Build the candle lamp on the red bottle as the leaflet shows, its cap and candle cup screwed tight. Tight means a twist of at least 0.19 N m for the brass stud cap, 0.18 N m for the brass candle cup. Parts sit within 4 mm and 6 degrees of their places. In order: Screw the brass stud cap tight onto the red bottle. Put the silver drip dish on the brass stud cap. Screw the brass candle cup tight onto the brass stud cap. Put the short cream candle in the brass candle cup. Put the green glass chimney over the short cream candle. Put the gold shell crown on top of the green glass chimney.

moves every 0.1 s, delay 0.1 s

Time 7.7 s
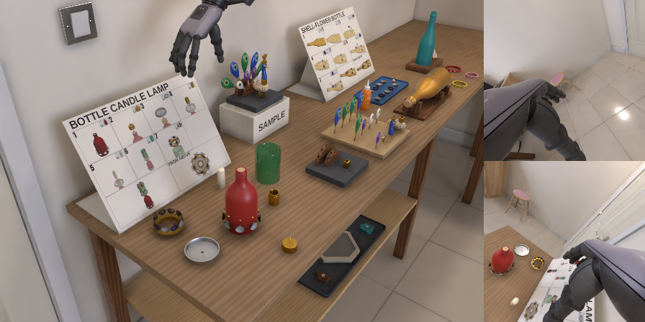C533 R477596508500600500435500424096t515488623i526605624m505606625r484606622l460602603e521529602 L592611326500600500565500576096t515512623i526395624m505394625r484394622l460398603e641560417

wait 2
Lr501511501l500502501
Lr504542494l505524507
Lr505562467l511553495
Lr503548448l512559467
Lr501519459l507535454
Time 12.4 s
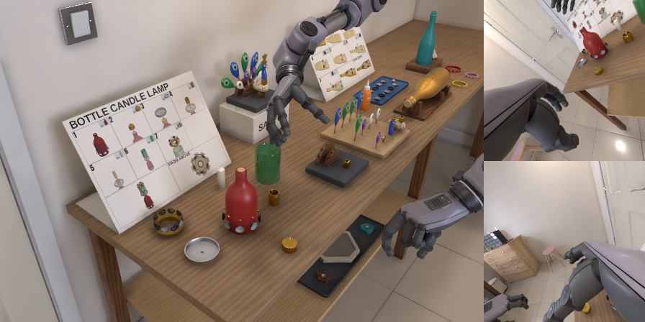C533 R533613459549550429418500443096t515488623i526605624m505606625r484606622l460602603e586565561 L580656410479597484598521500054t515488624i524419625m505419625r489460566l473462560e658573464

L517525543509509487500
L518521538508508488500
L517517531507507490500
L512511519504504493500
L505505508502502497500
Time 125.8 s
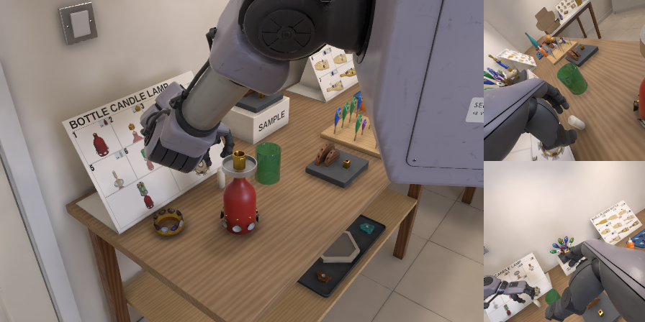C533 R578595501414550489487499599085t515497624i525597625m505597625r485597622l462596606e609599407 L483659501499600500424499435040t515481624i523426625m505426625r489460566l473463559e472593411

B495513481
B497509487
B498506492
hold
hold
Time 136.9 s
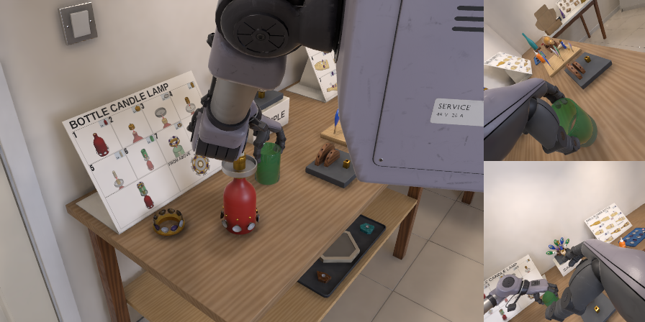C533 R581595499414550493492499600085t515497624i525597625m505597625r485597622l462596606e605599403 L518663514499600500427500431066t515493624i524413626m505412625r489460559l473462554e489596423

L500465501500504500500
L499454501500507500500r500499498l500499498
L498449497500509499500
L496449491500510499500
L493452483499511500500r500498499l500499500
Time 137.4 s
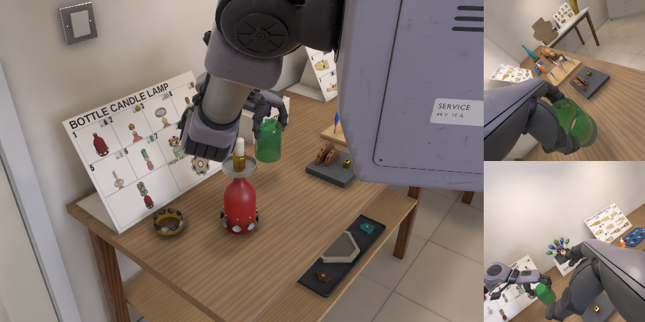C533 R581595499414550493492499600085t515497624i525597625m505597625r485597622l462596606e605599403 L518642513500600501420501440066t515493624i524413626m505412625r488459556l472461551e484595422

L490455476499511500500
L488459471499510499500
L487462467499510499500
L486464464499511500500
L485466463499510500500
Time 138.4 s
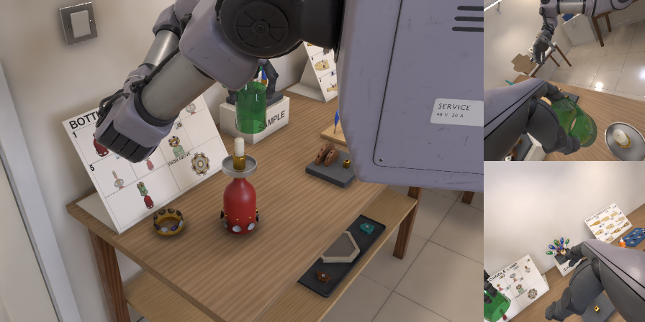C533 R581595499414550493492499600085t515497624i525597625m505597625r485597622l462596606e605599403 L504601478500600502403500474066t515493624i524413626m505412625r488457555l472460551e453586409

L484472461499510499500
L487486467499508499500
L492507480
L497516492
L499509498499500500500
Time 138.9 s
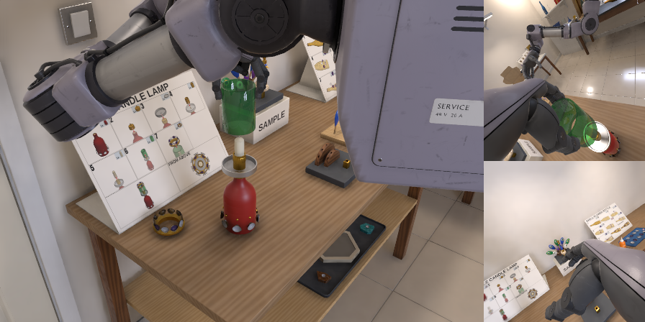C533 R580595499414550493492499600085t515497624i525597625m505597625r485597622l462596606e605599403 L497595462500600501401501487066t515493624i524413626m505412625r488457555l472460551e434569398

L499502500
hold
hold
L501510500
L501522500
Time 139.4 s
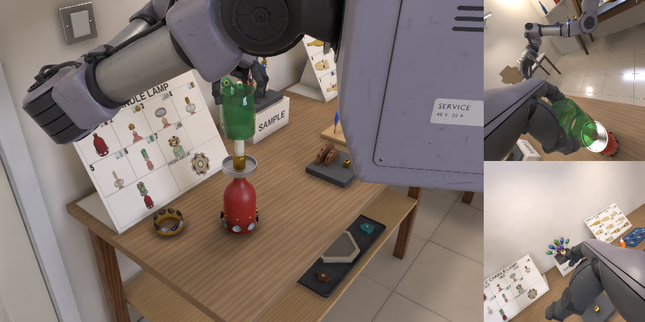C533 R581595499414550493492499600085t515497624i525597625m505597625r485597622l462596606e605599403 L497597462500600500401500487066t515493624i524413626m505412625r488457555l472460551e434570397

L501528500
L500528500
L500525500
L500523500
L500513500
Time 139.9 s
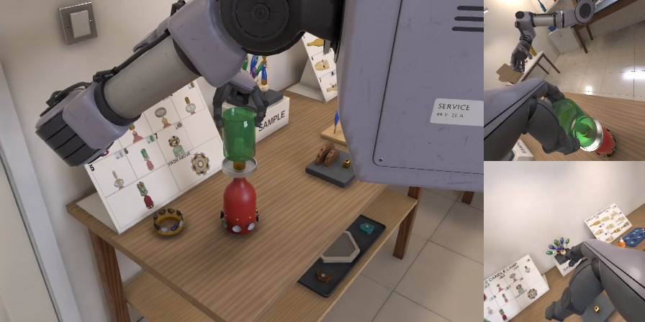C533 R581595499414550493492499600085t515497624i525597625m505597625r485597622l462596606e605599403 L498612462500600500401500487066t515493624i524413626m505412625r488457555l472460551e438577394

hold
hold
hold
hold
L500501500
L500503500
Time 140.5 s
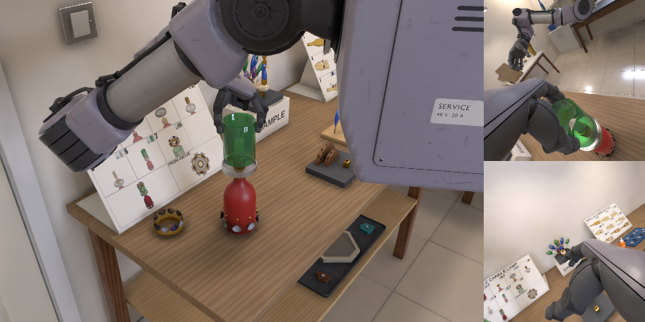C533 R581595499414550493492499600085t515497624i525597625m505597625r485597622l462596606e605599403 L498614462500600500401500487066t515493624i524413626m505412625r488457555l472460551e439579393

L500505500
L500505500
L500505500
L500505500
L500505500
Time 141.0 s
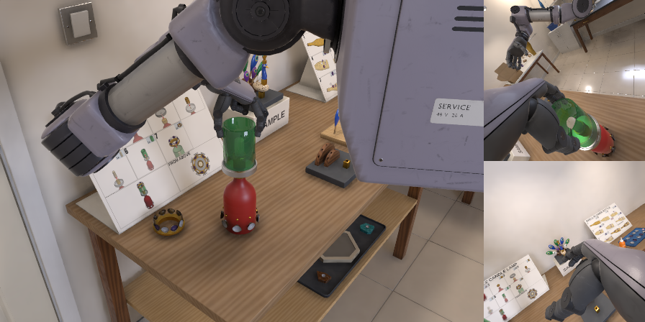C533 R581595499414550493492499600085t515497624i525597625m505597625r485597622l462596606e605599403 L498617462500600500401500487066t515493624i524413626m505412625r488457555l472460551e440580392

L500505500
L500505500
L500504500
L500502500
hold
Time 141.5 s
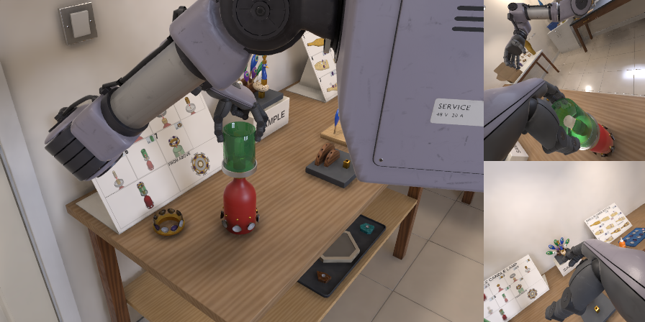C533 R581595499414550493492499600085t515497624i525597625m505597625r485597622l462596606e605599403 L498619462500600500401500487066t515493624i524413626m505412625r488457555l472460551e441582391

hold
L500501500499499500500t500493500i500503500m500504500
L500501500499497500500t501500500i500501500m500501500
Lt500501500i500499500m500499500
Li500499500
L500500500t500501500i500499500m500499500
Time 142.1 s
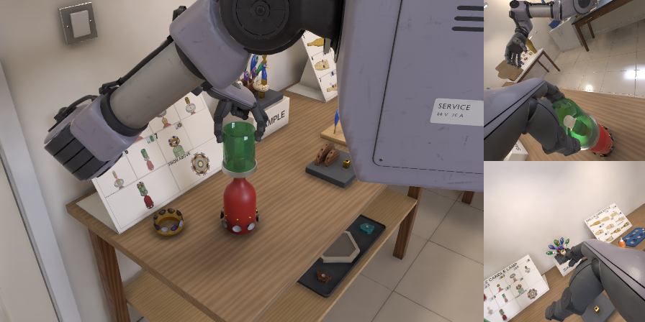C533 R581595499414550493492499600085t515497624i525597625m505597625r485597622l462596606e605599403 L498620462500600499401500484069t515495624i524412625m505411625r488457555l472460551e441582391

L500499500i500498500m500499500
L500495500t500505500i500495500m500495500
L500491500t500508500i501492500m500492500r500502505l500502504
L500484500t500510500i501492500m500491500r500501505l501502505
L500478500t500506500m500495500r500501505l501502506
L499479501i500498500r500501505l500501504
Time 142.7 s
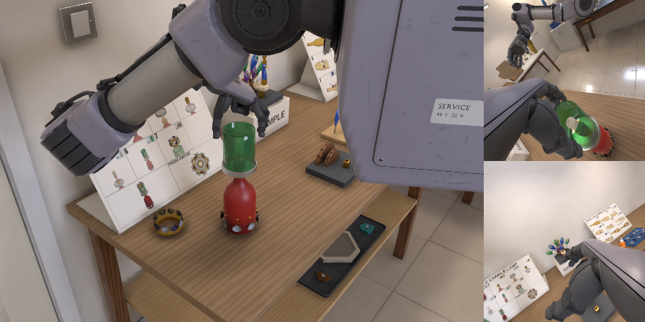C533 R581595499414550493492499600085t515497624i525597625m505597625r485597622l462596606e605599403 L498616462500600499401500484087t515504624i525403626m505402625r488458559l473462555e439580392

L500481502501500500500t500501500i500498500m500499500r500501505l500500503
L503482506505500499500t500503500i500496500m500496500r500501504
L504480512509501498500l500500501
L506473519514501497500
L507470523517500497500
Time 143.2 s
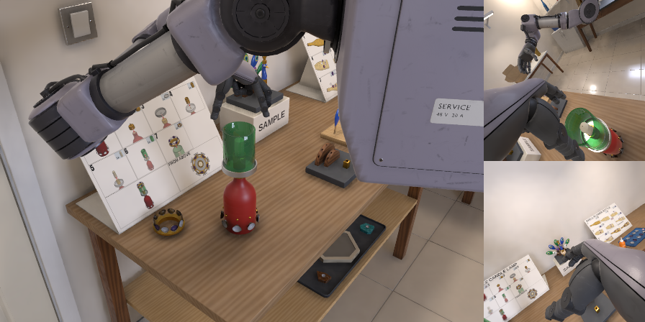C533 R581595499414550493492499600085t515497624i525597625m505597625r485597622l462596606e605599403 L499605465501600507401502485096t515509624i526397625m505397625r489460566l473462559e436574395

L504473526517498495500
L499482528515495493500
L490501529509490492500
L481521527503486492500
L476535519499485494500
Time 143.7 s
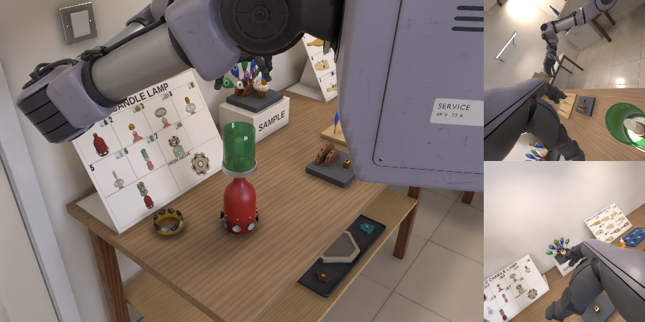C533 R581595499414550493492499600085t515497624i525597625m505597625r485597622l462596606e605599403 L499594480509594533404517479096t515509624i526397625m505397625r489460566l473462560e433569395

L472543512496485495500
L472546505494486496500
L473546500494487498500
L472546496493488499500
L472546492493488499500
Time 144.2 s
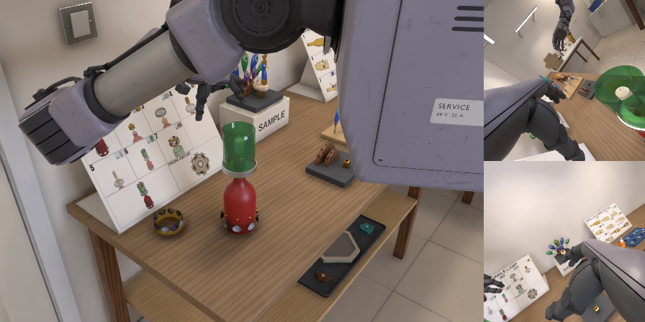C533 R581595499414550493492499600085t515497624i525597625m505597625r485597622l462596606e605599403 L485616486510596528414522453096t515509624i526397625m505397625r489460566l473462560e435575389

L474544489493488499500
L474544486493489500500
L474543483493490501500
L475542481493490501500
L476540478493490502500
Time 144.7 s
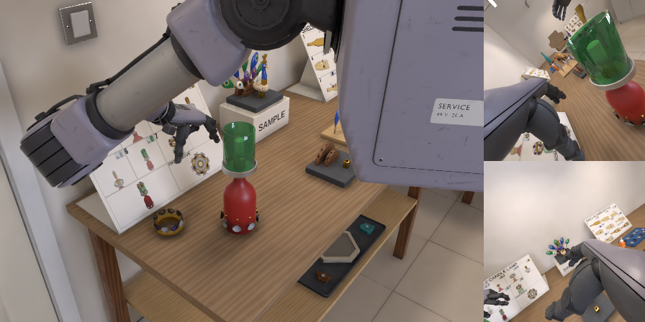C533 R581595499414550493492499600085t515497624i525597625m505597625r485597622l462596606e605599403 L470640479506598516427516434096t515509624i526397625m505397625r489460566l473462560e437579382

L476540476493490502500
L477537474493491502500
L477535474493492502500
L481529476494493502500
L486523481495494502500
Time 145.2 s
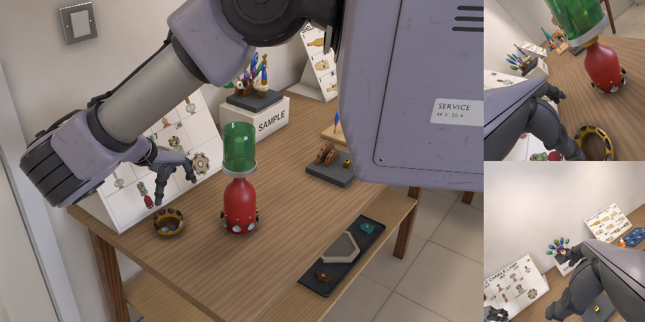C533 R581595499414550493492499600085t515497624i525597625m505597625r485597622l462596606e605599403 L457661466502600504439504421096t515509624i526397625m505397625r489460566l473462560e439582375

L492512489
hold
hold
L500500501
L500502500
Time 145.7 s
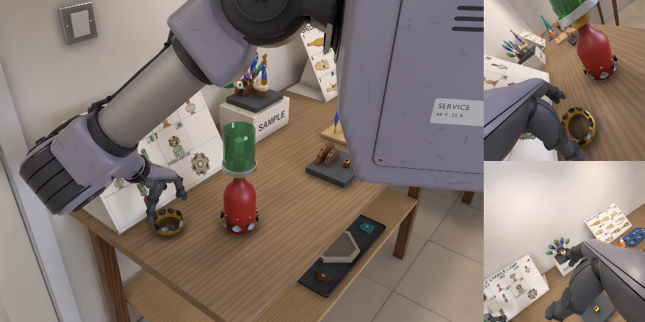C533 R581595499414550493492499600085t515497624i525597625m505597625r485597622l462596606e605599403 L453667460500600500443500418096t515509624i526397625m505397625r489460566l473462560e440583372

L501509500
L501516500
L501521500
L501522501t500497500i500501500m500502500
L501520501t500494500i500505500m500506500
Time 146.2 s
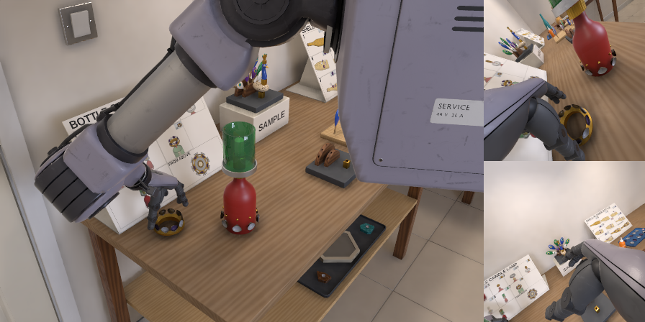C533 R581595499414550493492499600085t515497624i525597625m505597625r485597622l462596606e605599403 L453674461500600500443500418096t515509624i526397625m505397625r489460566l473462560e444588374

L501517500t500491500i499508500m500509500
L500510500t500490500i499509500m500510500
L500503500i499509500m500510500
Lt500494500i500505500m500505500
Lt500497500i500499500m500501500
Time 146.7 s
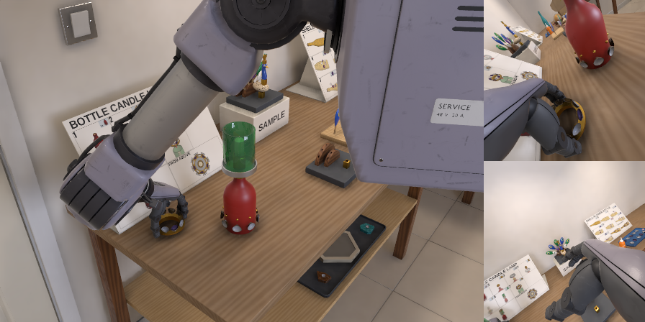C533 R581595499414550493492499600085t515497624i525597625m505597625r485597622l462596606e605599403 L453681461500600500443500418075t515498624i525409626m505408625r489460566l473462560e449593376

Lt500492500i500501500m500501500r500500499l500500499
Lt500489501i500503500m500504500r500500497l500500497
Lt500490501
Li500504501m500506500r500500497l500500498
L500497500r500500497l500500498
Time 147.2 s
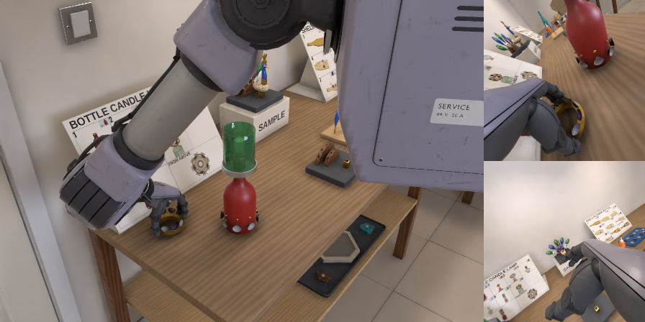C533 R581595499414550493492499600085t515497624i525597625m505597625r485597622l462596606e605599403 L453681461500600500443500418073t515496624i525409625m505407625r489460564l473462557e449592376

L500486500500501500500l500500498
L499473500500503500500t501491500i500504500r500500497l500500498
L499460500500509500500
L499452500500515499500m500505500r500499498l500499498
L500448500500518499500
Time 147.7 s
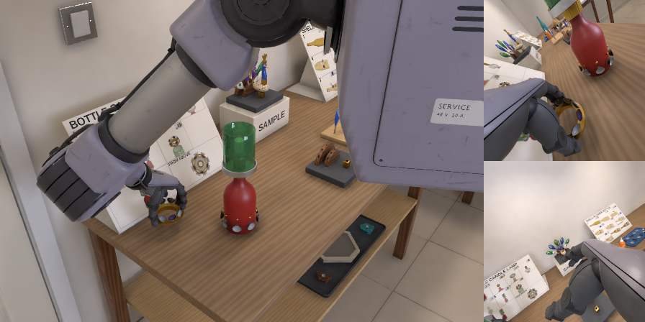C533 R581595499414550493492499600085t515497624i525597625m505597625r485597622l462596606e605599403 L453670461499600500438500422073t515496624i525409626m505408625r489460559l473462554e442585374

L500447500500518500500
L500448500500518500500r500499499l500499499
L501448502500518499500
L506450510500518499500
L512455519499518499500
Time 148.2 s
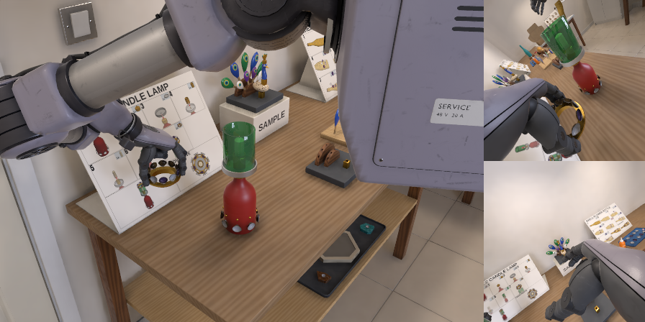C533 R581595499414550493492499600085t515497624i525597625m505597625r485597622l462596606e605599403 L453642461499600501416500446073t515496624i525409626m505408625r488458558l472461552e427562378

L517462526499518499500
L520468532500517500500
L523474537500517500500
L526478539500518500500
L532476533500518500500
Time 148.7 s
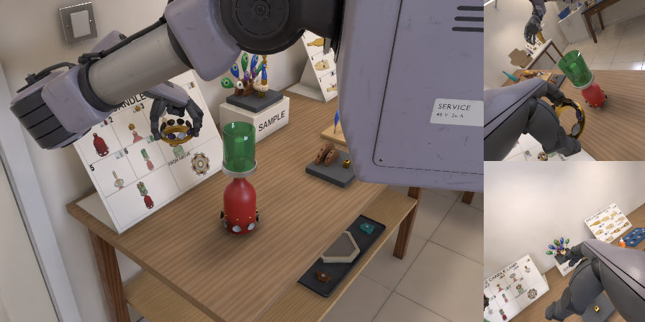C533 R580595499414550493492499600085t515497624i525597625m505597625r485597622l462596606e605599403 L462622475500600501403500477073t515496624i525409626m505408625r488458557l472461552e434571395

L536474522500517500500
L538473503500518501500
L538474484500518501500
L534477470499518500500
L532480464499518499500
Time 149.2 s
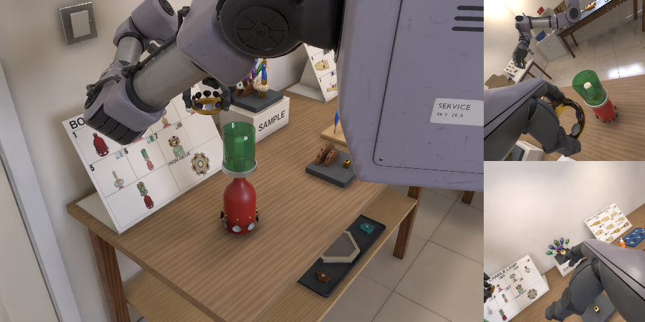C533 R581595499414550493492499600085t515497624i525597625m505597625r485597622l462596606e605599403 L481608482499600501401499510073t515496624i525409626m505408625r488458557l472461552e449580413

L531485462499517499500
L530492462499516499500
L520507473499510499500
L510520487
L504517495
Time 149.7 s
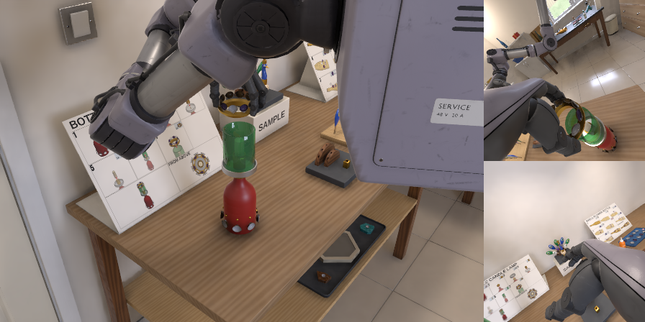C533 R581595499414550493492499600085t515497624i525597625m505597625r485597622l462596606e605599403 L496603463500600501408499538073t515496624i525409626m505408625r488458557l472461552e451585408

L501507499
hold
hold
hold
L500502499
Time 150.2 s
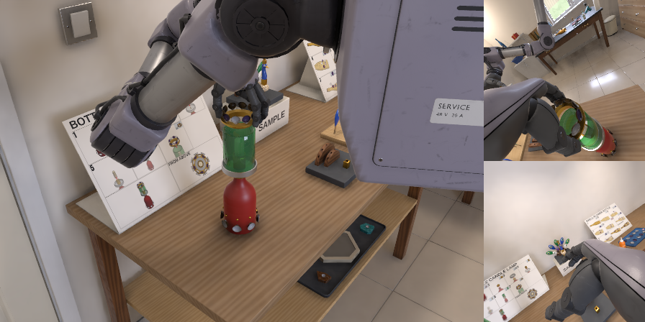C533 R581595499414550493492499600085t515497624i525597625m505597625r485597622l462596606e605599403 L497608462500600500408500538073t515496624i525409626m505408625r488458557l472461552e452586406

L499503499
L499504500
L500505500
L500505500
L500505500
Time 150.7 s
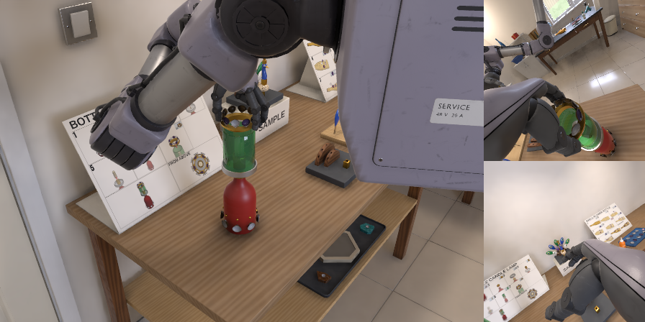C533 R581595499414550493492499600085t515497624i525597625m505597625r485597622l462596606e605599403 L497610462500600500408500538073t515496624i525409626m505408625r488458557l472461552e452587406

L500505501
L500505500
L500505500
L500505500
L500504500
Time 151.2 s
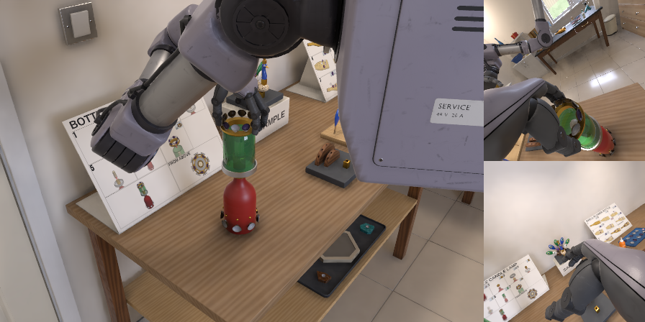C533 R581595499414550493492499600085t515497624i525597625m505597625r485597622l462596606e605599403 L497612462500600500408500538073t515496624i525409626m505408625r488458557l472461552e452588405

L500504500
L500503500
hold
hold
L500501500500498500500t500495500i500502500m500503500
L500501500500497500500t500499500i500501500m500501500
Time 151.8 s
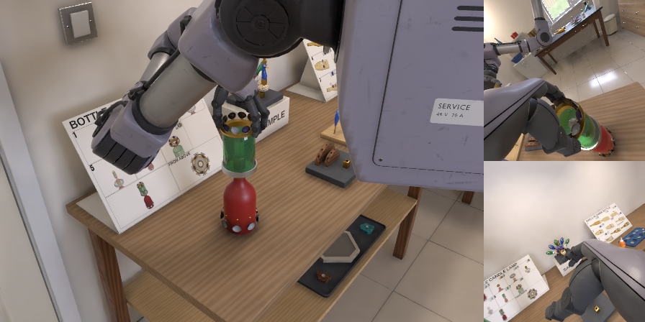C533 R581595499414550493492499600085t515497624i525597625m505597625r485597622l462596606e605599403 L497614462500600500407500538073t515496624i525409626m505408625r488458557l472461552e453588404

Lt500501500i500499500m500499500
hold
L500500500t500501500i500499500m500499500
L500498500i500498500m500498500
L500495500t500504500i500495500m500495500
L500491500t500509500i501494500m500492500r500501504l500501503
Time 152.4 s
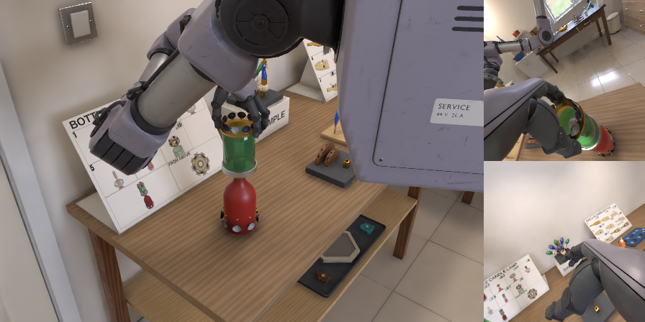C533 R581595499414550493492499600085t515497624i525597625m505597625r485597622l462596606e605599403 L497614462500600500407500536077t515498624i525407625m505406625r488458557l472461552e452588404

L500484500t500510500i501491500m500491500r500501505l500501505
L498478500i501494500m500495500r500501505l500501505
L490478502m500499500r500501504l500501504
L479483504r500501503
L468489505500501500500
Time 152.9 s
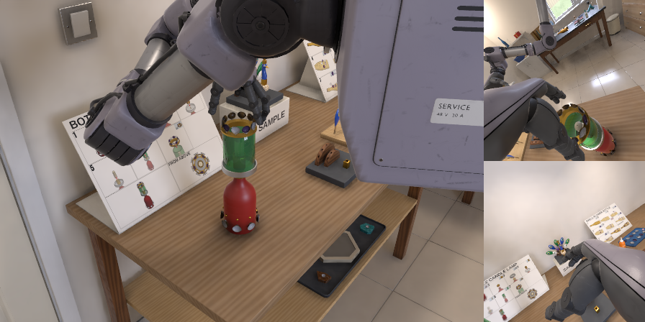C533 R581595499414550493492499600085t515497624i525597625m505597625r485597622l462596606e605599403 L495605462500600500407500536096t514509624i526397625m505396625r489459564l473462558e449584406

L459493506r500500501l500500501
L457495507500501500500r500500501
L459496506500502501500
L465497505
L474498504
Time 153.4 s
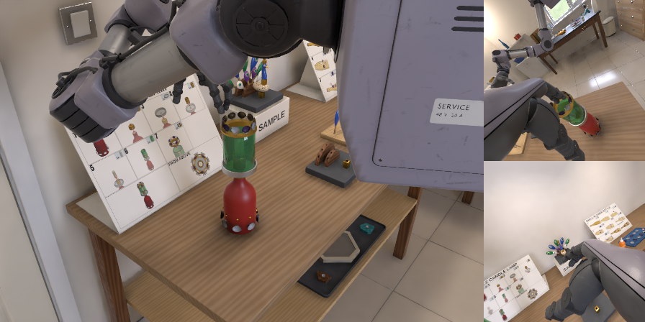C533 R581595499414550493492499600085t515497624i525597625m505597625r485597622l462596606e605599403 L475601466500600500407500538096t514509624i526398626m505397625r489460566l473462560e439573405

L486499502
L495500501500500500500
hold
hold
hold
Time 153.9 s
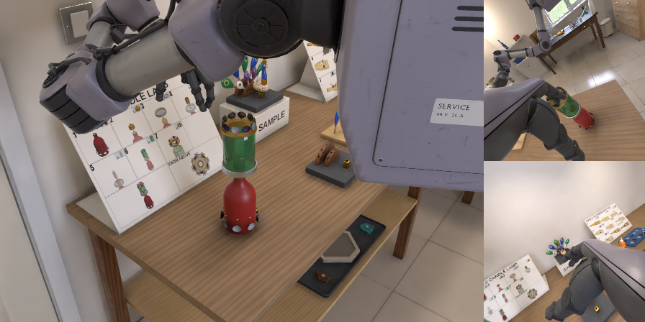C533 R581595499414550493492499600085t515497624i525597625m505597625r485597622l462596606e605599403 L467600467501600500408500538096t514509624i526398626m505397625r489460566l473462560e437570405

hold
hold
hold
hold
hold
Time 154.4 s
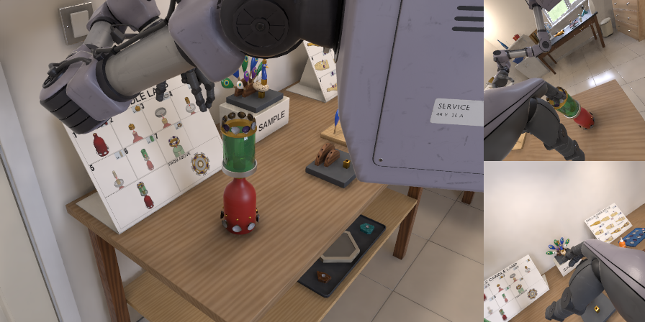C533 R581595499414550493492499600085t515497624i525597625m505597625r485597622l462596606e605599403 L467600467500600500408500538096t514509624i526398626m505397625r489460566l473462560e437570405

hold
hold
hold
hold
hold
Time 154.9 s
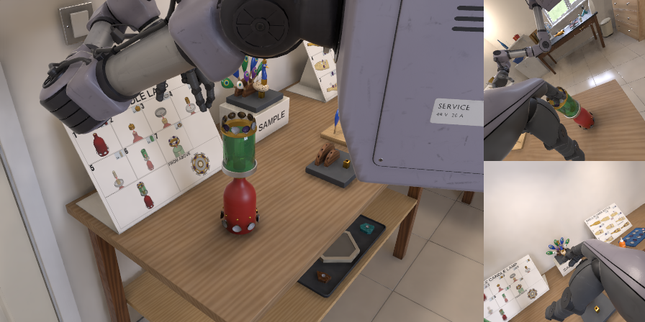C533 R581595499414550493492499600085t515497624i525597625m505597625r485597622l462596606e605599403 L467600467500600500408500538096t514509624i526398626m505397625r489460566l473462560e437570405

done
